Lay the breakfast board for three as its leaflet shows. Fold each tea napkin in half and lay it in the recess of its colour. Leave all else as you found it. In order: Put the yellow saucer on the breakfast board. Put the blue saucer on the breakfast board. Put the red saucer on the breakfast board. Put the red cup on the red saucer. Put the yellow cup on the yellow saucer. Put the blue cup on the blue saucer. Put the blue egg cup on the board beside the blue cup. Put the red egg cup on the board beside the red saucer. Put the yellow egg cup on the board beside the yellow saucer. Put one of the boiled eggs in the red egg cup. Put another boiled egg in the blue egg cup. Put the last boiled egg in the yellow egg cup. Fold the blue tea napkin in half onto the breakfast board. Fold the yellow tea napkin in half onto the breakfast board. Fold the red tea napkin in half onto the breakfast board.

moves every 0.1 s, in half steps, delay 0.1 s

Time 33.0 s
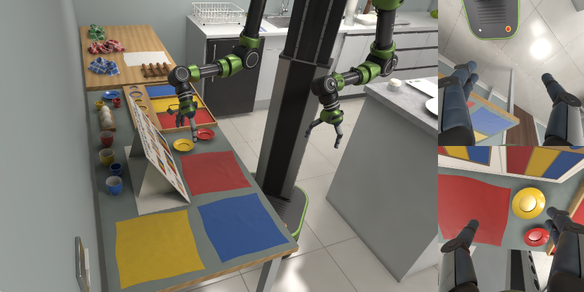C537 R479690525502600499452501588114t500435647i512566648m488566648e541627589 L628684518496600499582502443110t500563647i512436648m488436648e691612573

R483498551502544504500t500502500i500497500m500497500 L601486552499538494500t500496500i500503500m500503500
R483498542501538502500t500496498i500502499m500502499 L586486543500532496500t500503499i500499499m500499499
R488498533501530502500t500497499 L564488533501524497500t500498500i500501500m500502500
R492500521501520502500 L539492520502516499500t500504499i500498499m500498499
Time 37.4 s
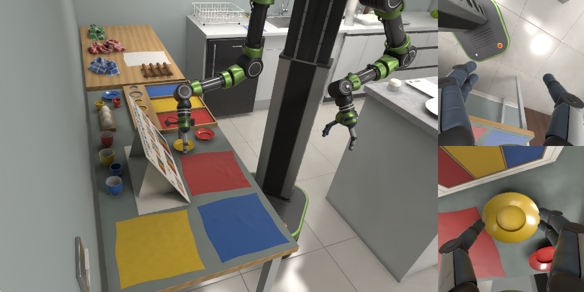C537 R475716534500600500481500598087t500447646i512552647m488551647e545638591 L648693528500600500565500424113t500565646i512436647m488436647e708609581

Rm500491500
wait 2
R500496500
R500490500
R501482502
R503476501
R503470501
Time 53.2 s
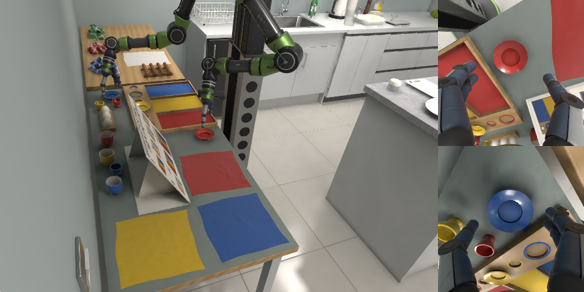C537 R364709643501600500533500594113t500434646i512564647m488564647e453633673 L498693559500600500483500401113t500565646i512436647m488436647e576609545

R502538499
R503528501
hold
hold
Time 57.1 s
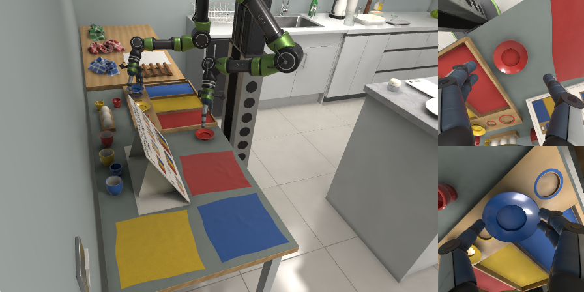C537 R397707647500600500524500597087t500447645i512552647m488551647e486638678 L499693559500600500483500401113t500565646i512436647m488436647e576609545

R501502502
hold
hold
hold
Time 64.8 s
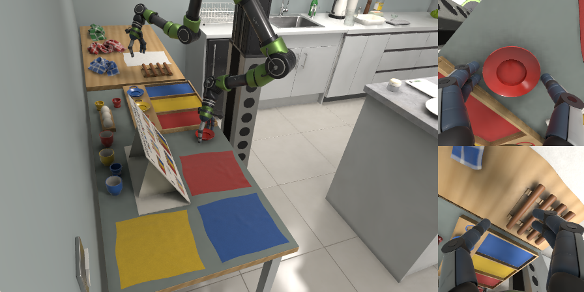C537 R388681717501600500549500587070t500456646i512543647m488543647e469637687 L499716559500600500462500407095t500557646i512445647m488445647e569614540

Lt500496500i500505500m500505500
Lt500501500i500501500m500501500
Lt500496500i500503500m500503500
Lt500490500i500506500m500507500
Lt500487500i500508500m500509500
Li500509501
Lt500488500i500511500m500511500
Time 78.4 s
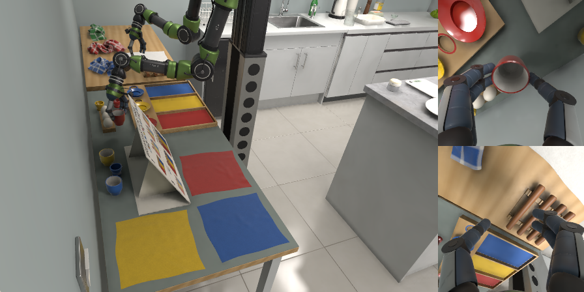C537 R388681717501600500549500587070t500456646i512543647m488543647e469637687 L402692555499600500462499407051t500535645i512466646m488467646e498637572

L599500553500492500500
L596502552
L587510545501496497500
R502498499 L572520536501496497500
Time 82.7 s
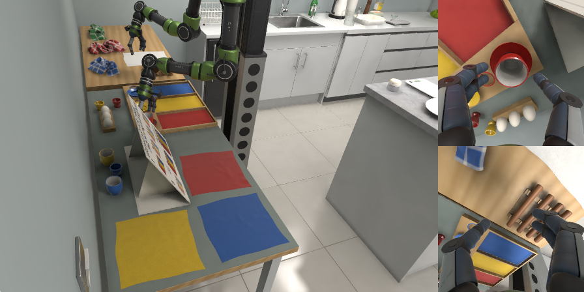C537 R388678717501600500549500587070t500456646i512543647m488543647e469633687 L427699569500600500467500406076t500547645i512454647m488454646e518635571

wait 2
L504488498
R504498498 L502478499
L491458493500498500500
L475448487500494500500
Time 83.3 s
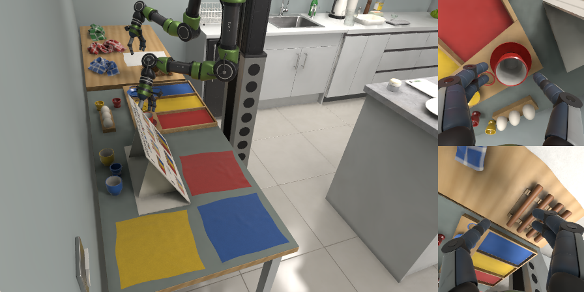C537 R388678717501600500549500587070t500456646i512543647m488543647e469633687 L427697569500600500467500406076t500547645i512454647m488454646e518635571

L442454473500486500500
L413474459500478500500
L394490446500470500500
L390498436500464500500
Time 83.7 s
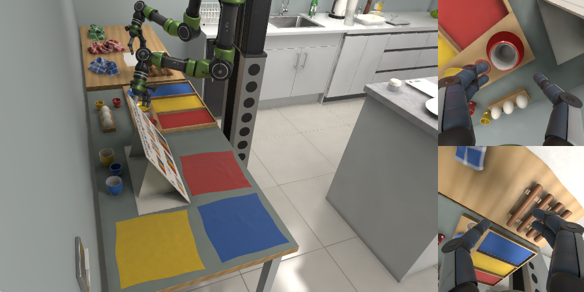C537 R388678717501600500549500587070t500456646i512543647m488543647e469633687 L417691564500600500475500403076t500547645i512454647m488454646e505634572

L397498429501460502500
L408500422499458503500
L422504416499454503500
L433508411499454503500
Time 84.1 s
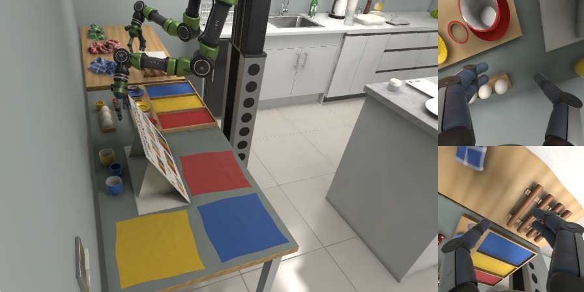C537 R388678717501600500549500587070t500456646i512543647m488543647e469633687 L400691553500600500497500400076t500547645i512454647m488454646e485630571

L447510403499454503500
L460510397499458503500
L478508394499462503500
L494506396499468503500
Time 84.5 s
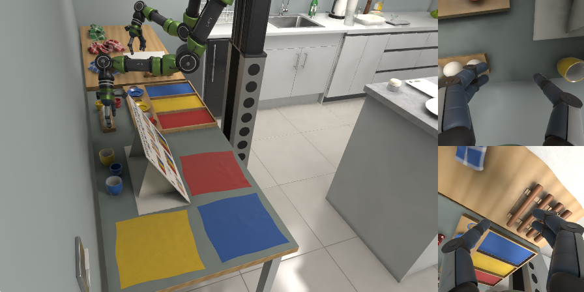C537 R388678717501600500549500587070t500456646i512543647m488543647e469633687 L391693537499600500523500403076t500547645i512454647m488454646e472625565

L512504401499476503500
L522504405499480503500
L528504408499484503500
L528504409498484501500
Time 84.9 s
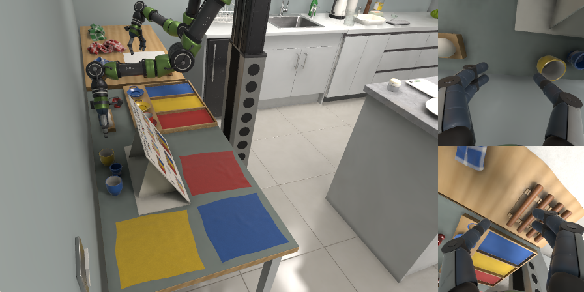C537 R388678717501600500549500587070t500456646i512543647m488543647e469633687 L392694523498600500535500406076t500547645i512454647m488454646e470623560

L528504409498484501500
L530506413498484501500
L527512425498486501500
L520518441498490501500
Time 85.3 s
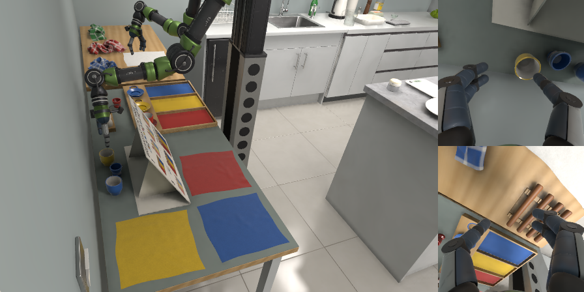C537 R388678717501600500549500587070t500456646i512543647m488543647e469633687 L397695507497600499545500411076t500547645i512454647m488454646e469622553

L513520464498494501500
L507516482
L504510494
hold
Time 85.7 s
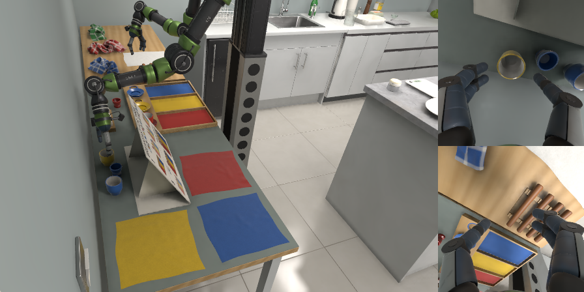C537 R388678716501600500549500587070t500456646i512543647m488543647e469633687 L398698500497600498548500412076t500547645i512454647m488454646e468621551

hold
hold
L502502499
L502508499
L502516499
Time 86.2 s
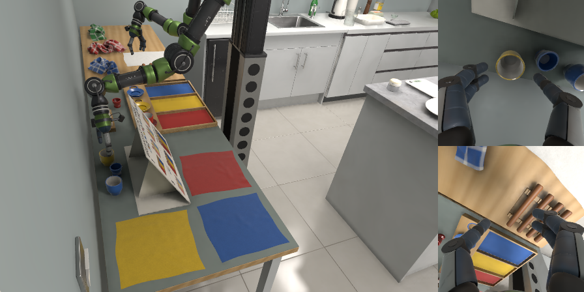C537 R388678717501600500549500587070t500456646i512543647m488543647e469633686 L398699500497600498548500412076t500547645i512454647m488454646e468620551

L500522500
L501526502
L501528502
L501530502
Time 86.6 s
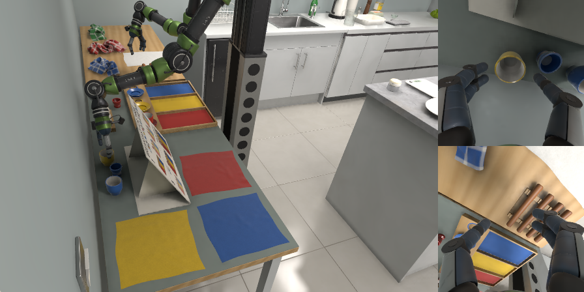C537 R388678717501600500549500587070t500456646i512543647m488543647e469633687 L398703500497600498548500412076t500547645i512454647m488454646e466619550

L500528500
L499522498
L502514499
L502508499
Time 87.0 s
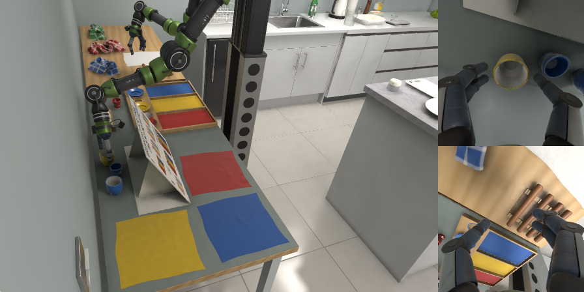C537 R388678717501600500549500587070t500456646i512543647m488543647e469633687 L398707500497600498548500412076t500547645i512454647m488454646e464618549

hold
hold
hold
Lt500495500i500504500m500504500
Lt500487500i500512500m500512500
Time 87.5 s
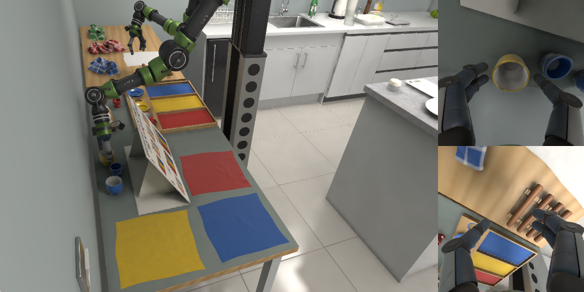C537 R388678717501600500549500587070t500456646i512543647m488543647e469633687 L398708500497600498548500412076t500547645i512454647m488454646e463617549

Li500512500m500512500
Lt500489500i500511500m500511500
Lt500497500i500503500m500503500
Lt500495499i500504499m500503499
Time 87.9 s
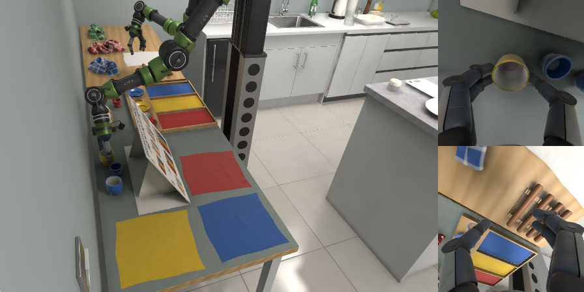C537 R388678717501600500549500587070t500456646i512543647m488543647e469633686 L398708500497600498548500412053t500536645i512465647m488466647e463617549

Lt500492498i500506499m500504499
hold
Lt500491499i500508499m500507500
Lm500507499
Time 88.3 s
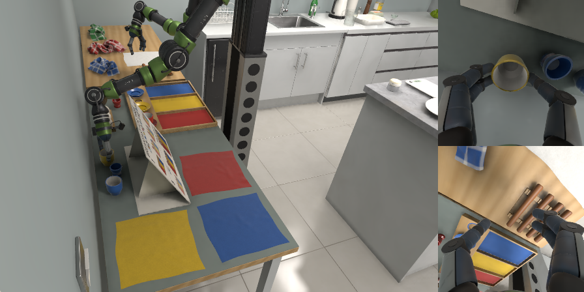C537 R388678717501600500549500587070t500456646i512543647m488543647e469633686 L398708500497600498548500412052t500534645i512465647m488466646e463617549

hold
hold
L503492501
L503484501
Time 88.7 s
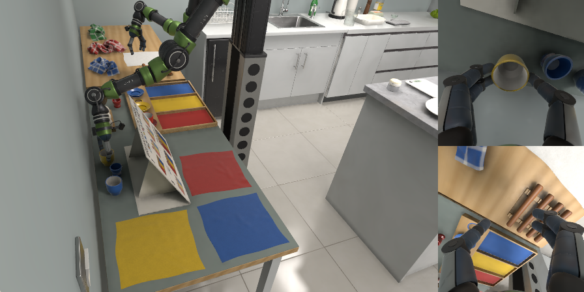C537 R388678717501600500549500587070t500456646i512543647m488543647e469633687 L398708500497600498548500412051t500534645i512465647m488467646e463617549

L503470501
L501458502
L499446507
L496440517500502500500
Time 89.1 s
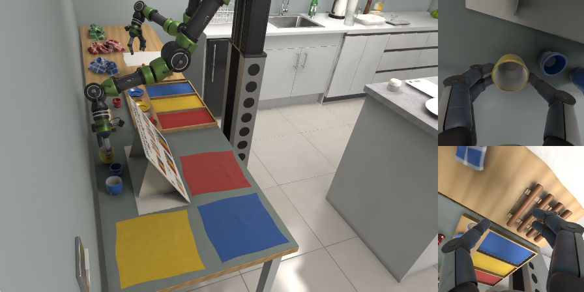C537 R388678717501600500549500587070t500456646i512543647m488543647e469633687 L398702500497600498548500412051t500534645i512465647m488467646e466619550

L491444541500508500500
L486454565500512500500
L480466585500516500500
L476476597500518500500
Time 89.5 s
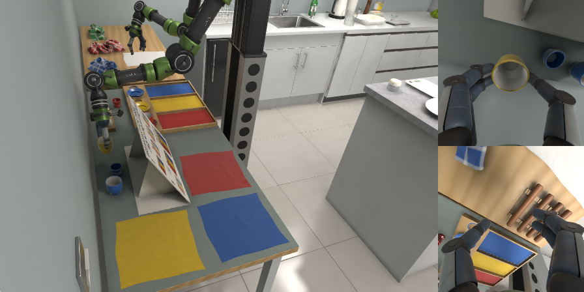C537 R388678716501600500549500587070t500456646i512543647m488543647e469633686 L395694509497600498543500410051t500534645i512465647m488467646e469622555

L473480603500518500500
L472480606502518499500
L475480609502520499500
L483482612502522499500
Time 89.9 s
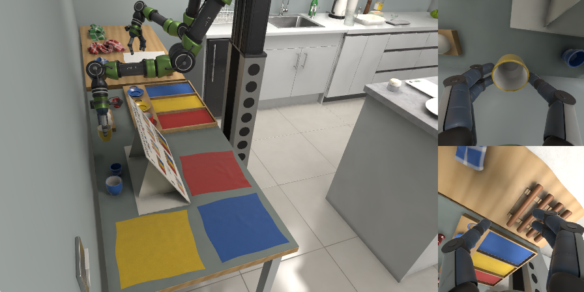C537 R388678717501600500549500587070t500456646i512543647m488543647e469633687 L391692524497600498535499406051t500534645i512465647m488467646e470623561

L497484619500526500500
L508484621501530502500
L521486624501534502500
L533490623502536499500
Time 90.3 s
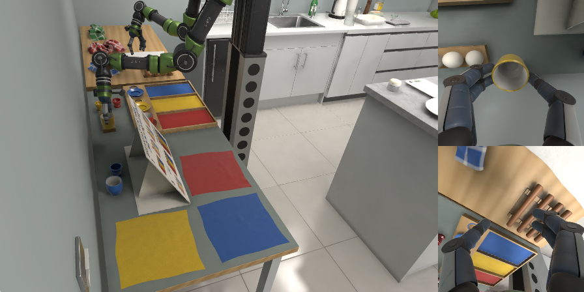C537 R388678717501600500549500587070t500456646i512543647m488543647e469633687 L390689546496600498518499402051t500534645i512465647m488467646e476627569

L541494622502538499500
L546496617502538499500
L547498615502536499500
L547500615500534500500
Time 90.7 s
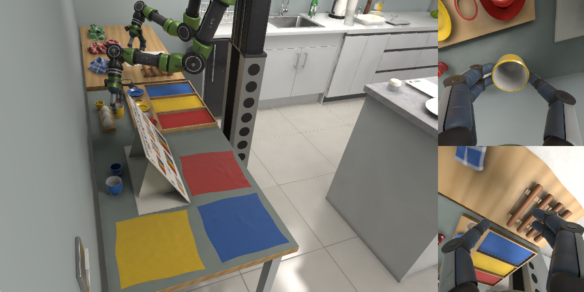C537 R388678717501600500549500587070t500456646i512543647m488543647e469633687 L397688566496600499497499400051t500534645i512465647m488467646e486630575

L544500612500532500500
L543502610502532499500
L541502606502532499500
L541502604503530501500
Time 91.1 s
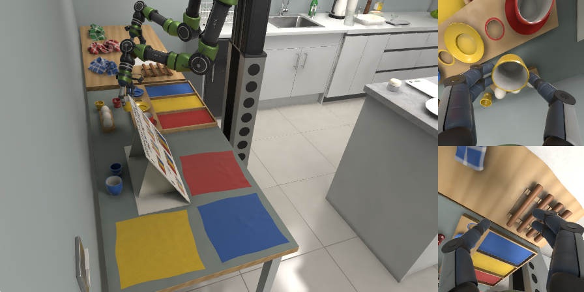C537 R388678717501600500549500587070t500456646i512543647m488543647e469633687 L404688584497600500478499402051t500534645i512465647m488467646e492632578

L539504605503530501500
L538506603502528499500
L533516588502524499500
L529528568502518499500
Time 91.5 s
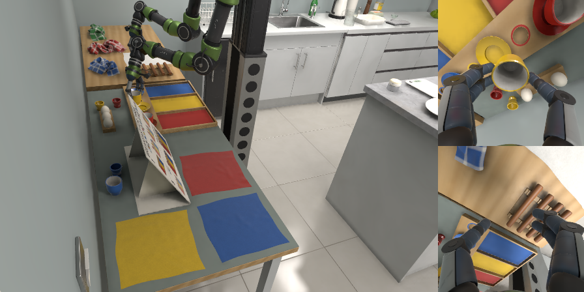C537 R388678717501600500549500587070t500456646i512543647m488543647e469633687 L410690601497600501463499407051t500534645i512465647m488467646e496633580

L522536545
L516538526
L510530513
L508522508
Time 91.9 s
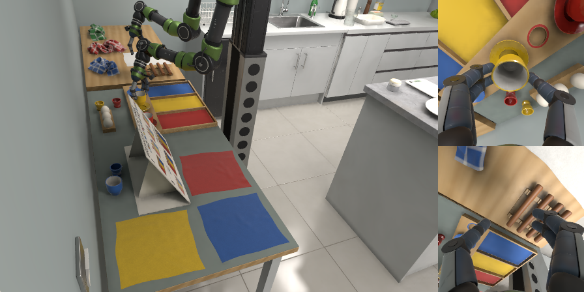C537 R388678717501600500549500587070t500456646i512543647m488543647e469633687 L412696608497600501459500409051t500534645i512465647m488467646e497633581

hold
hold
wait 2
L502500499
L502504499
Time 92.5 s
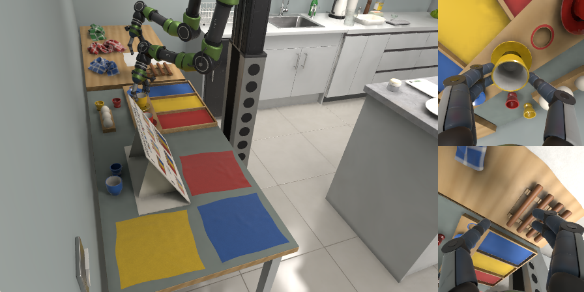C537 R388678717501600500549500587070t500456646i512543647m488543647e469633687 L413697608497600502459500409051t500534645i512465647m488467646e497633581

L502510499
L504514498
L504516498
L502516499
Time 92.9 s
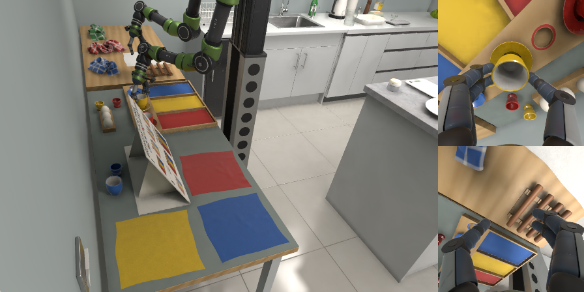C537 R388678717501600500549500587070t500456646i512543647m488543647e469633687 L413700608497600502459500409051t500534645i512465647m488467646e496633581

L502514499
L502510499
hold
hold
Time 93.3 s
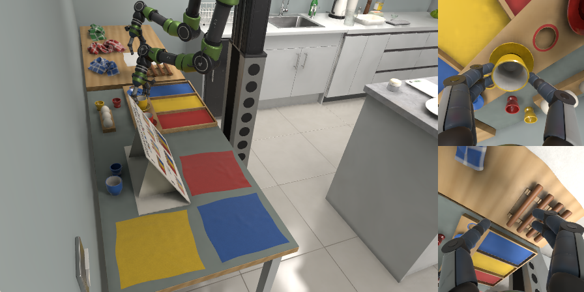C537 R388678717501600500549500587070t500456646i512543647m488543647e469633687 L413702608497600502459500409051t500534645i512465647m488467646e496633581

hold
L501500497t500493499i500506499m500504500
Lt500498500i500502500m500501500
Lt500501500i500499500m500499500
L502498499t500502500i500498500m500498500
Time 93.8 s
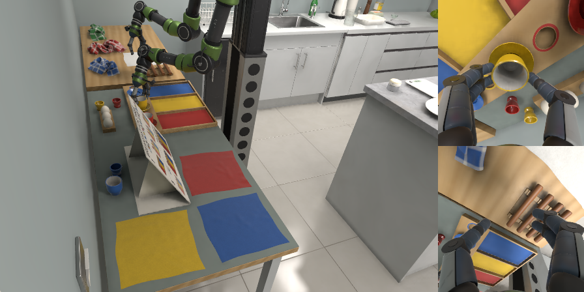C537 R388678717501600500549500587070t500456646i512543647m488543647e469633687 L413702608497600502459500409053t500535646i512464647m488466647e496633581

Lt500503500i500497500m500497500
Lt500504500i500496500m500496500
Lt500511500i500490500m500490500
Lt500509500i500492500
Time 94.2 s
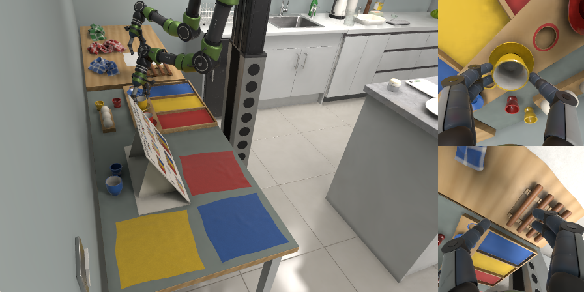C537 R388678717501600500549500587070t500456646i512543647m488543647e469633687 L413702608497600502459500409060t500539645i512461647m488462647e496633581

hold
Lm500497500
Lt500501500
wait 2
L504490498
L504478498
